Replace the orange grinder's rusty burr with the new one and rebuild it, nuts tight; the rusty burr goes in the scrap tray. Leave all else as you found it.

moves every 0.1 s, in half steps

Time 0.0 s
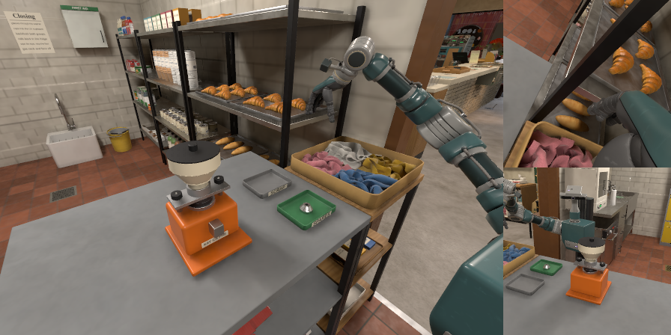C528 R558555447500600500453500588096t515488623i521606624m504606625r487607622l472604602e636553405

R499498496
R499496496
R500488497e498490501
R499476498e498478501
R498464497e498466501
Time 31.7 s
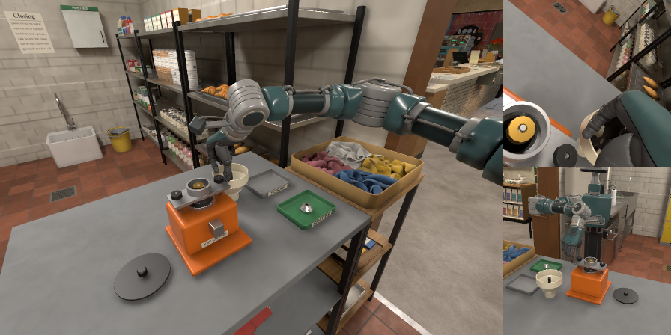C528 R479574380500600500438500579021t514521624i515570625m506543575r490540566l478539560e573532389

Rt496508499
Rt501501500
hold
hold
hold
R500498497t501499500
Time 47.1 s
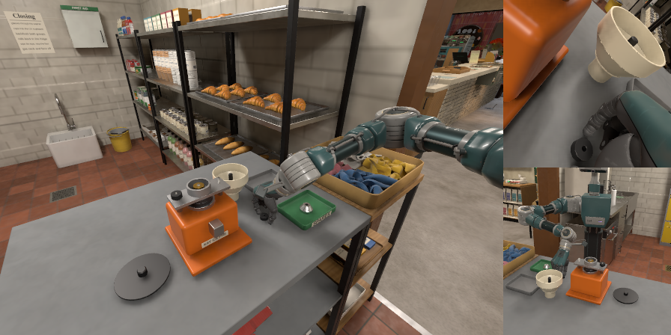C528 R508613381500600500438500579024t515519624i516574625m507543569r490542559l478540554e597550399

Rm500500505r500498506l501499506
R500496497m500501504
R500486497r500501503l500499504
R499468496r500500502
R496436496
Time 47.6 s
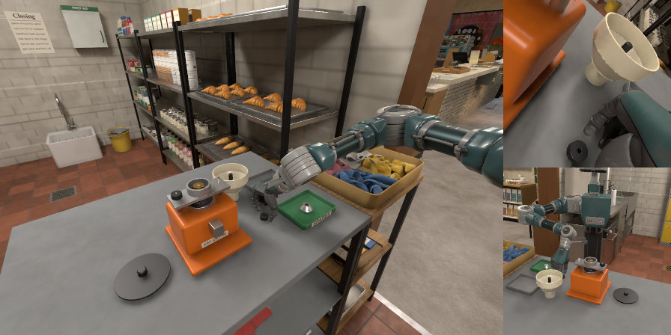C528 R508608381500600500438500579026t515518624i515575625m507544574r490541565l478539559e598549399

R492408494
R483396488e486452500
R471396481e470446492
R455400476500500500500e452450485
R444406470t500503500i500497500e445456480
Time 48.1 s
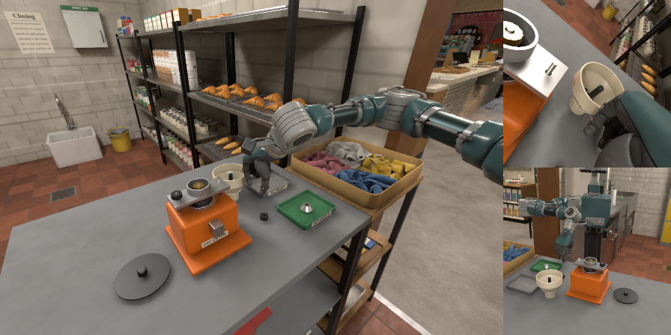C528 R500582378500600500438500579026t515518624i515575625m507544574r490540566l478539559e591537398

R433416464
R425428461t500510498i501490498m500500498r500500499l501500499
R416440458t499503500i500497500m499500500r500500501l501500500
R409452454t500507499i501492499m500500499r500500499
R406464451t500498501i500503501m500500501r500500501l500500501e414478439
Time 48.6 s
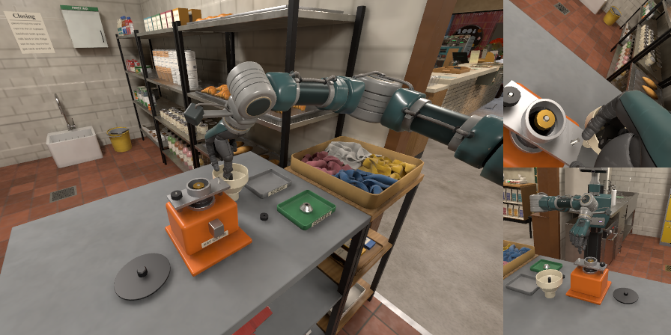C528 R478565367501600500438501579014t515526624i516566625m506544573r490540566l479539559e570528387

R404474451m500500501e414482430
R405486453i499504501e422490427
R413500456i499501500
R439512467
R464520479
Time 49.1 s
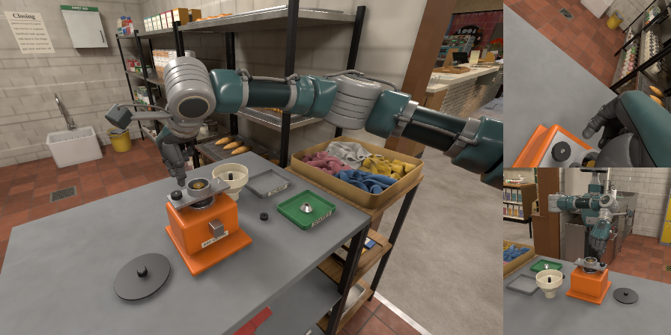C528 R457564357501600500438501579018t515524624i515570625m506544574r490540566l479539560e551526369

R486514494
R497504497
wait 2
R501500499
hold
R501500499
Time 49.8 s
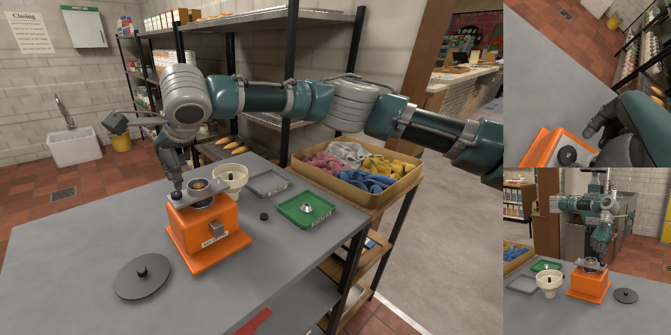C528 R456566357500600500438500579018t515524624i515570625m506544574r490540566l479539560e550527367

hold
R503500497
hold
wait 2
R500508497
R500520497
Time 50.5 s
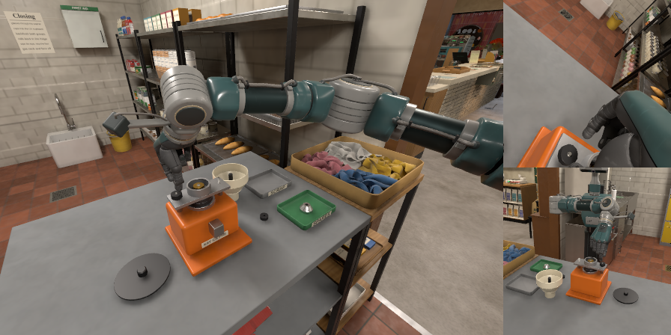C528 R456567356500600500438500579018t515524624i515570625m506544574r490540566l479539560e550527368

R500530497
R501532499
R501530499
R496524498
R475514499
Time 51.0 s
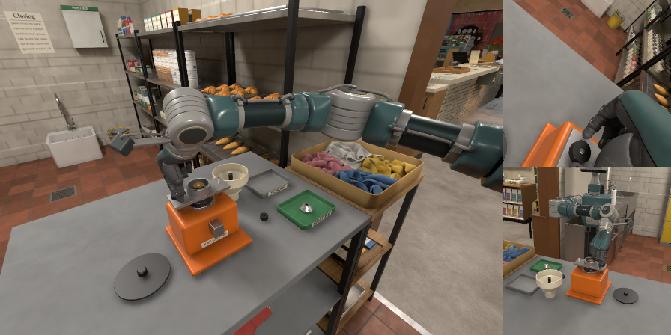C528 R455575357500600500438500579019t515523624i515570625m506544574r490540566l479539560e549532368

R459504503
R481500509
R518500519t501505500e515496522
R536500529t499506499e532494539
R540498531
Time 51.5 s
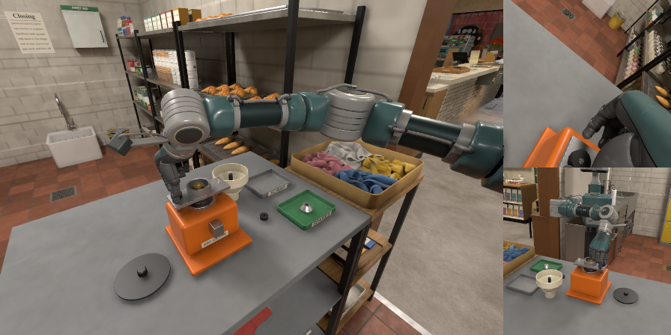C528 R454575359500600500438500578026t521516625i515570625m506544574r490540566l479539560e549532368

R548500501t492509499
R548498466t493512498
R517498451t498504500
R481498460t501499500
R467500465t502497501
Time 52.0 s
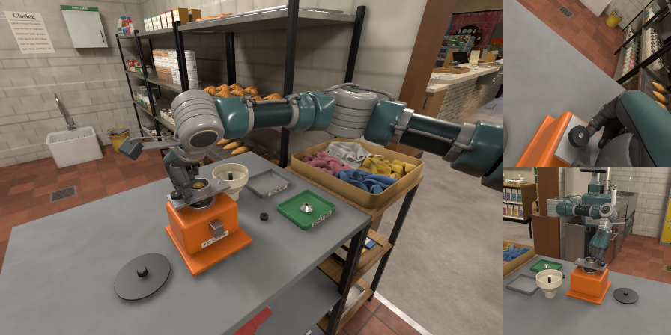C528 R459575355500600501439500579019t514526624i514575626m506544574r490540566l479539560e551532370

R463500467
R459500498i502493499
R460498536t500499500i501492499
R488498548i500498500e503498503
R522500534
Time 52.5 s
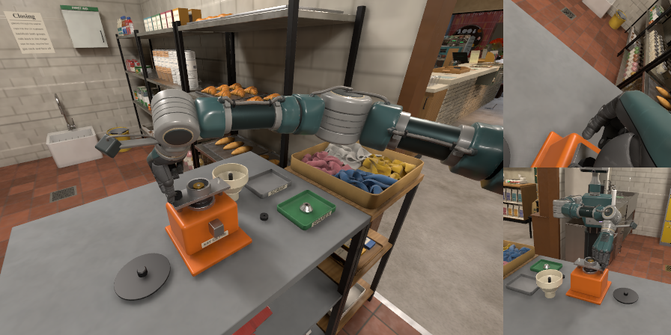C528 R451575357500600500438500578020t518522625i515569625m506544574r490540566l479539560e546532364

R537498531i500501500
R540500531
R548500501t492506499
R548500463t492510498
R517498451t498504499
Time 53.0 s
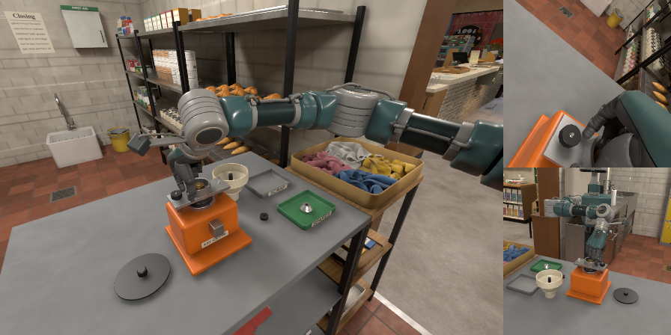C528 R462575357500600500438500579018t513524624i515570625m506544574r490540566l479539560e553532373

R482498461t501500500
R465500467e467496460
R463500467i501497500e470496460
R458500496i501493500e475502466
R460498536i501493499e478506474
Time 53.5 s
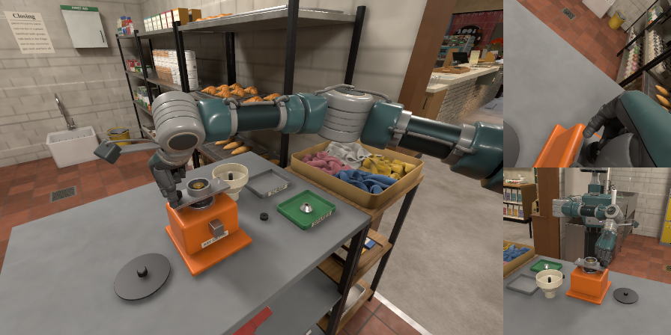C528 R452575353501600500438500579019t515523624i515571626m506544574r490540566l479539560e547531364

R488500548i500498500e499506501
R520500533e522502529
R539498529
R542500529t493502500i500501500
R548500501t492505500
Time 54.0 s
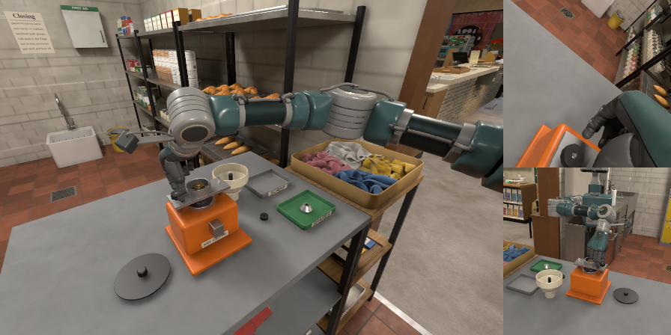C528 R457575361500600500438500579023t517519625i515570626m506544574r490540566l479539560e551532370

R546500464t492509499
R517498451t498503499
R481498460t500500499
R465500467t502499500
R463500467i501496499
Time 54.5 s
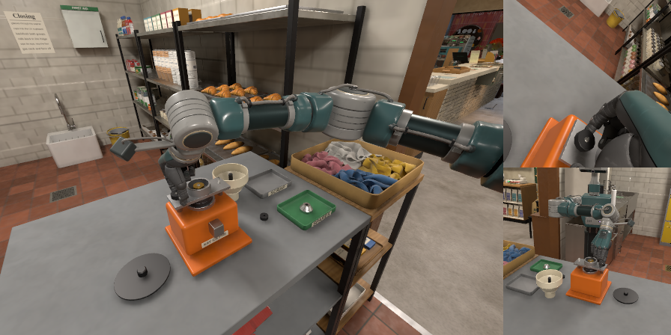C528 R457575353500600500439500579022t514524624i514577626m506544574r490540566l479539560e550532368

R458500499i501492499
R458498537i501492499e485500476
R488498548i500498500
R522498532i500501500
R539498529
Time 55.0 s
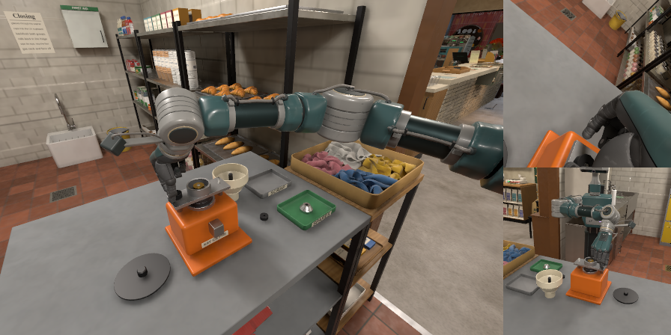C528 R453574358500600500438500578021t522521625i515570625m506544574r490540566l479539560e547532366

R539500535t494502499
R526500530
Rt492510499
hold
R500500494t499503500
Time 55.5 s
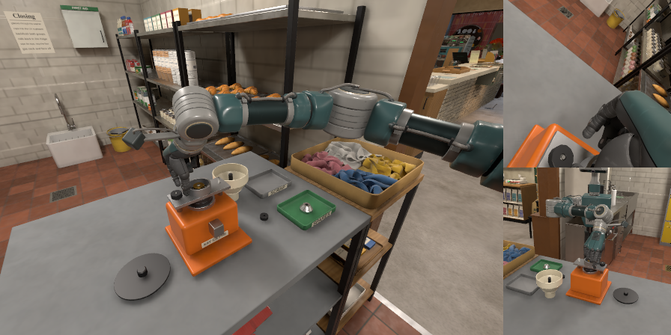C528 R457575363500600500438500579018t514524624i515570625m506544574r490540566l479539560e552532371

R506500492
R525500471t500501500
R538498447t501499500
R515498449e496492493
R481498463
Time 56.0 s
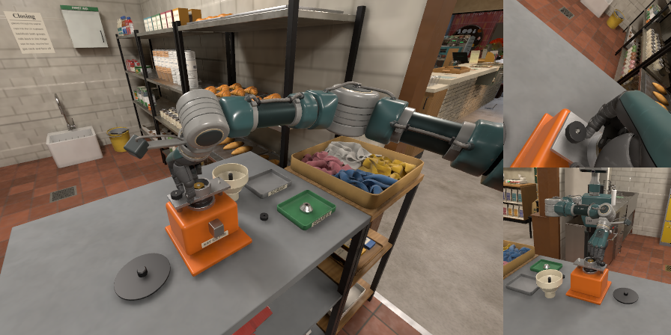C528 R461574355500600501439499579019t515524624i515572625m506544574r490540566l479539560e553531372

R464500468
R461502465i501496500
R458500496
R460498536i501492500
R489498549i500498500
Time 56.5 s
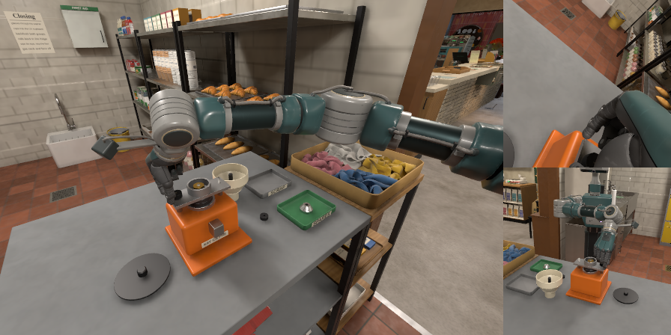C528 R450575356501600500438500579018t515524624i515569626m506544574r490540566l479539560e546532363

R522500534
R537500531i500501500
R540500531t493502500
R547500503e527492532
R546500464t493509499
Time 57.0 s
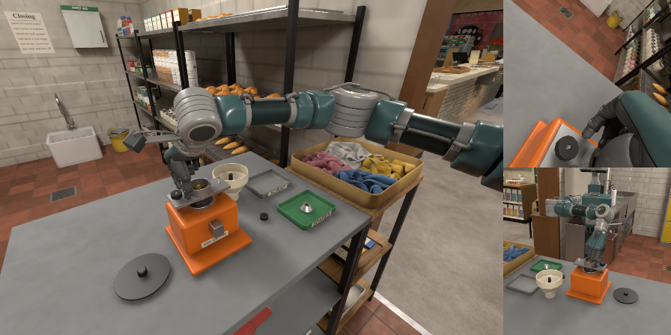C528 R460575360500600500438500579020t515522625i515570626m506544574r490540566l479539560e552532372

R518498449t499503499
R481498460
R464500465t502499500
R463500467
R459500498i501493499
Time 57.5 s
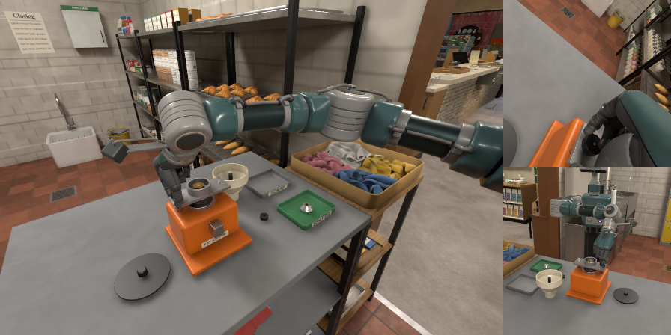C528 R455575351500600500438500579020t515524624i515573626m506544574r490540566l479539560e548531366

R458498537i501493499
R488500548i500498500
R522500532i499500500
R539498529t498501500i499501500e530496540
R540500531t493502500i500501500e532496539
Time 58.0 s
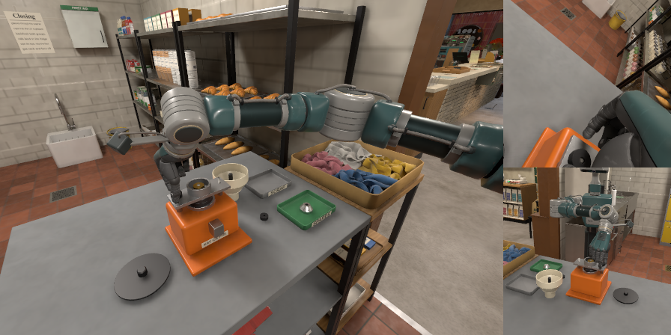C528 R455574359500600500438500578026t521516625i515570625m506544574r490540566l479539560e549532368

R547500503e529496533
R546500464t493509499
R515498449t499503499
R481498460t501500500
R465500467t502499500
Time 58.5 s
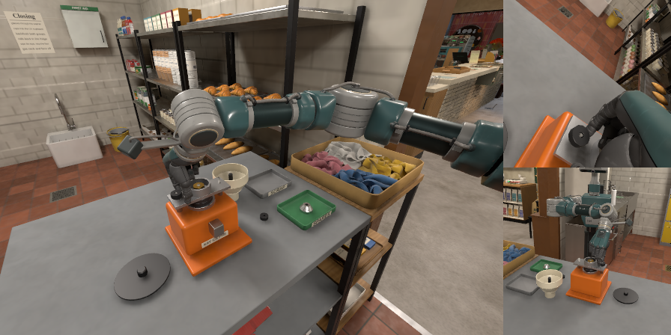C528 R459574355500600501439500579021t514524624i514575626m506544574r490540566l479539560e551531370

R463500467i501496499
R459500498i502492499
R460498536i501493499
R488500548i500499500
R522500534e522494529
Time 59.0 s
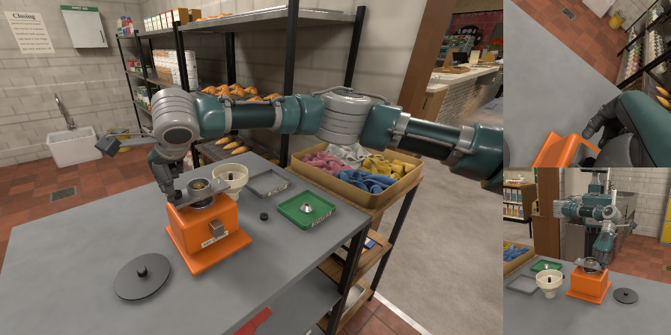C528 R451575357500600500438500578020t518522625i516569625m506544574r490540566l479539560e546532364

R537498531e529492539
R540500531e532498539
R548500501t492506499e526502533
R548500466t492510498
R517500451t498504499
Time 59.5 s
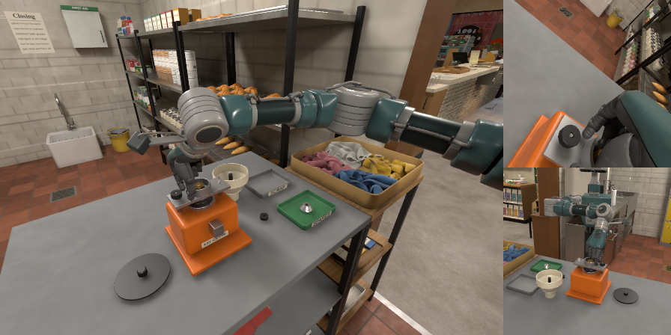C528 R462574357500600500438500579017t514524624i515570625m506544574r490540566l479539560e553531373

R481500460t500500501
R465500467t502499501
R463500467i501497500
R458498496i502493500
R460498536i501493500
